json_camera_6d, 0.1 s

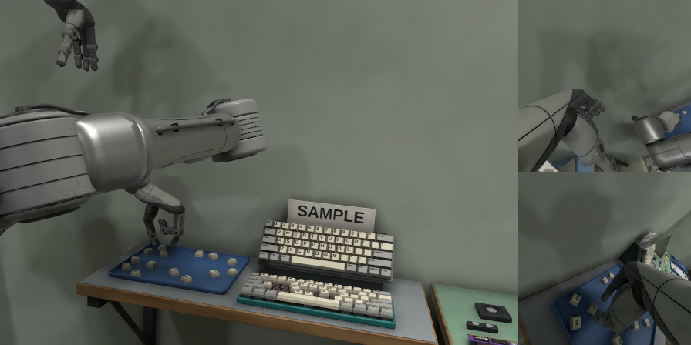R -223 165 1119, -7 98 17, 98 3 19, 10, tips 16 32 134, 16 69 136, 7 47 80, -11 43 71. L -373 -228 978, -7 98 17, -5 17 -98, 104, tips 9 10 133, 25 -112 135, 6 -113 135, -11 -113 131. Base. Camera 407, 6 -98 -17
{"right": {"position": [-0.223, 0.165, 1.119], "rotation": [-0.177, -0.177, 0.968, 0.982, 0.034, 0.186], "gripper": 0.010, "thumb": [0.016, 0.032, 0.134], "index": [0.016, 0.069, 0.136], "middle": [0.007, 0.047, 0.080], "ring": [-0.011, 0.043, 0.071]}, "left": {"position": [-0.373, -0.228, 0.978], "rotation": [0.996, 0.073, -0.041, -0.053, 0.165, -0.985], "gripper": 0.104, "thumb": [0.009, 0.010, 0.133], "index": [0.025, -0.112, 0.135], "middle": [0.006, -0.113, 0.135], "ring": [-0.011, -0.113, 0.131]}, "base": [0.000, 0.000, 0.000]}

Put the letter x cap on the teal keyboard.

{"right": {"position": [-0.225, 0.172, 1.125], "rotation": [-0.177, -0.177, 0.968, 0.982, 0.034, 0.186], "gripper": 0.010, "thumb": [0.016, 0.032, 0.134], "index": [0.016, 0.069, 0.136], "middle": [0.007, 0.047, 0.080], "ring": [-0.011, 0.043, 0.071]}, "left": {"position": [-0.373, -0.228, 0.978], "rotation": [0.996, 0.073, -0.041, -0.053, 0.164, -0.985], "gripper": 0.104, "thumb": [0.009, 0.010, 0.133], "index": [0.025, -0.112, 0.135], "middle": [0.006, -0.113, 0.135], "ring": [-0.011, -0.113, 0.131]}, "base": [0.000, 0.000, 0.000]}
